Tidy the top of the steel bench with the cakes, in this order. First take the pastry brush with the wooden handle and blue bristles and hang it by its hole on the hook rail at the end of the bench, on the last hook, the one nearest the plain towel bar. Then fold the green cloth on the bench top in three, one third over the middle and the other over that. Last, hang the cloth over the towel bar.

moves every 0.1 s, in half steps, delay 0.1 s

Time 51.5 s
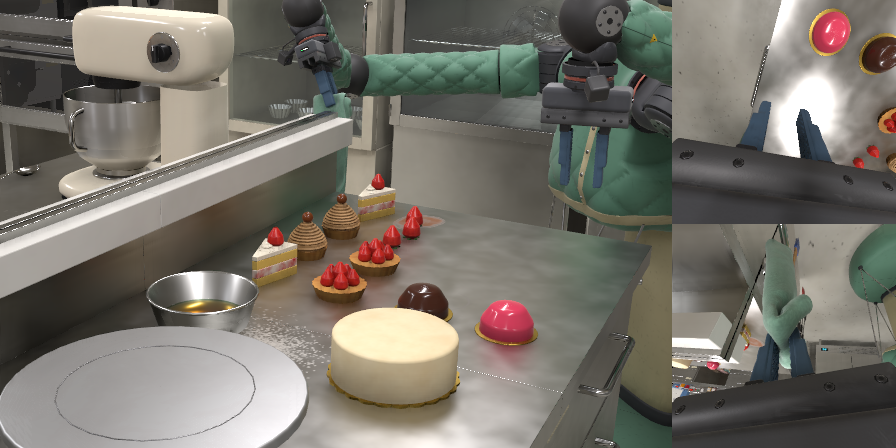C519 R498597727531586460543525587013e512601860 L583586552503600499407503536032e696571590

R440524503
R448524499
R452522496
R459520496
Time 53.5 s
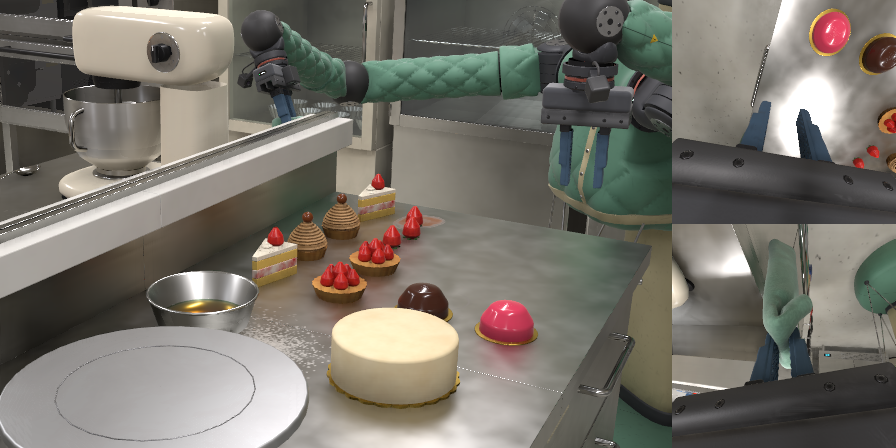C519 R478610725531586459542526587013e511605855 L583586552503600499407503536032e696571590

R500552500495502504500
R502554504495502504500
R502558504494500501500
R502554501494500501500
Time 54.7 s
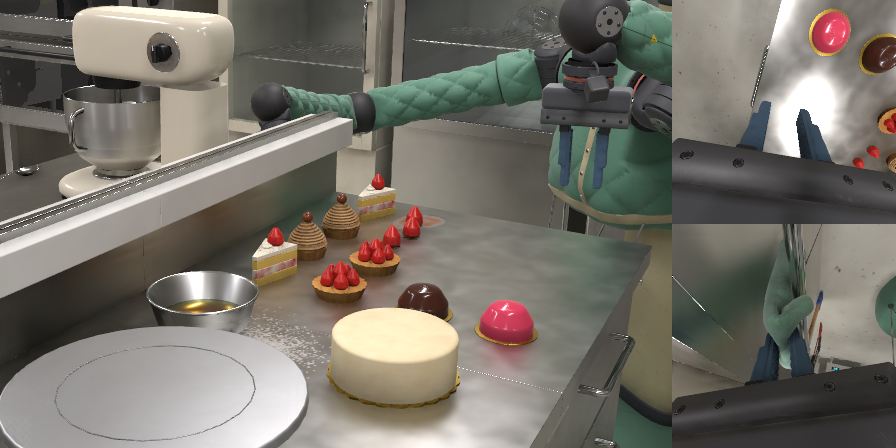C519 R479646726523580445539544581013e518627867 L583586552503600499407503536032e696571590

R516528533468500515500
R516526533467500516500
R516530533466500515500
R515530527466500515500
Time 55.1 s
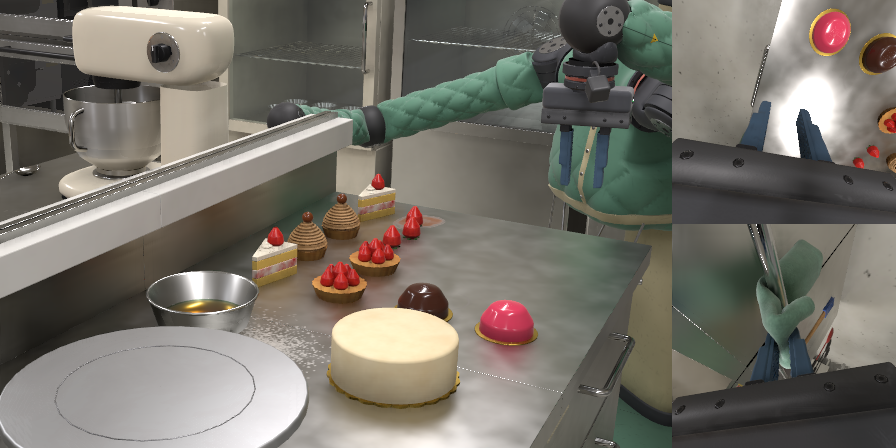C519 R483653733515567428533566568013e527639883 L583586552503600499407503536032e696571590

R510534521468500515500
R507540514471500514500
R506544509474502514500
R504540508476502510500e538550509
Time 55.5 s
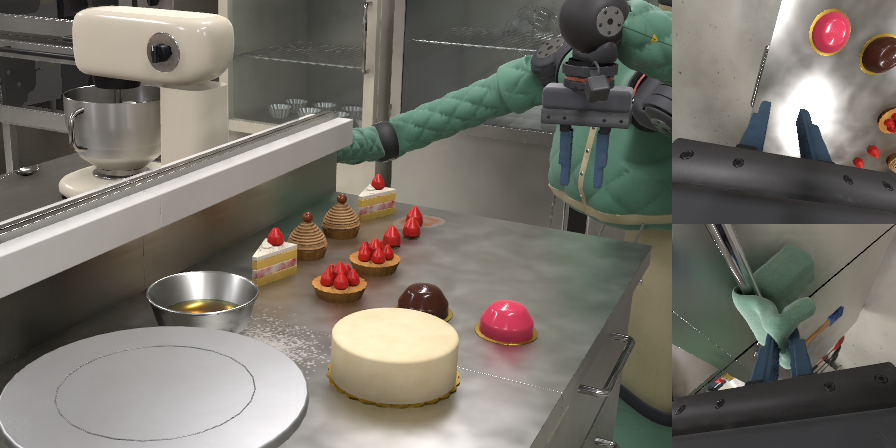C519 R485662737509551414525582551013e538652893 L583586552503600499407503536032e696571590

R503536507479500510500
R502528504484500509500
R502516504489500505500
hold
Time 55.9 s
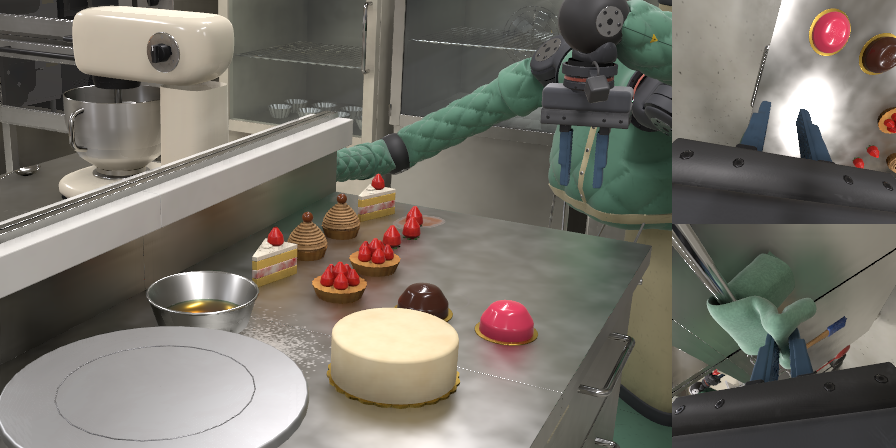C519 R485669738505540408520590540013e546661896 L583586552503600499407503536032e696571590

hold
hold
R502496501500500500500
hold
R502496501500500500540
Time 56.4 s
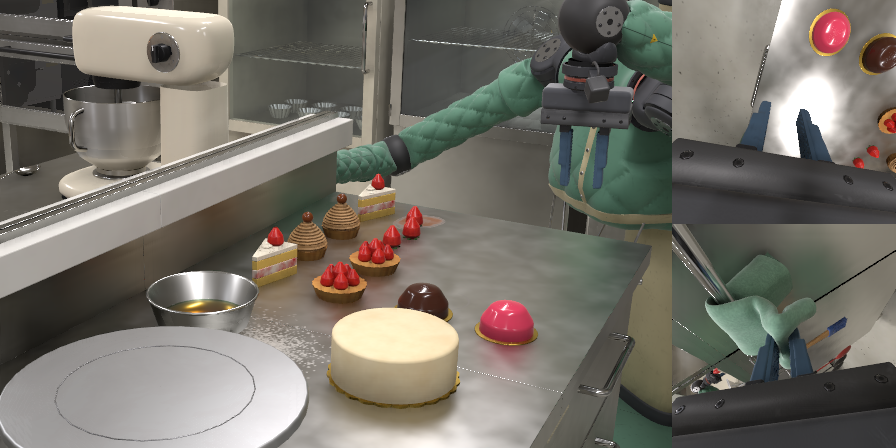C519 R485669738505539408520590539013e547663896 L583586552503600499407503536032e696571590

R502498501499500502540
R502496501499500502540
R501496503498500499540
R501496503498500499524
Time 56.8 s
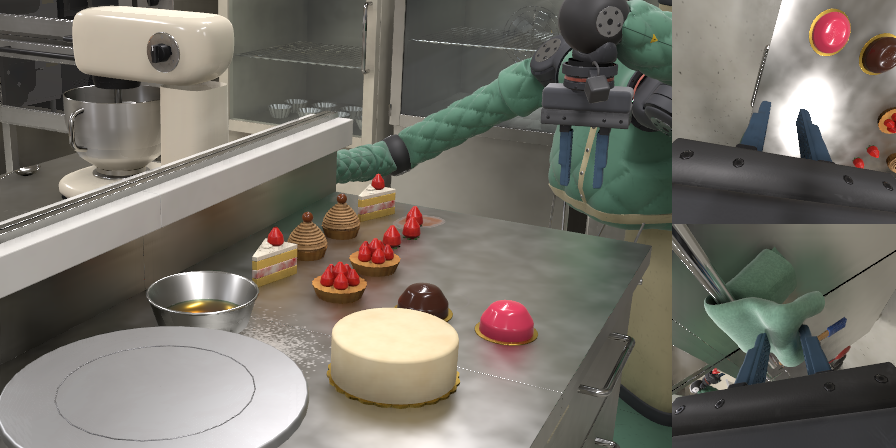C519 R485669738505539408519590539046e547663896 L583586552503600499407503536032e696571590

hold
hold
hold
R502498504
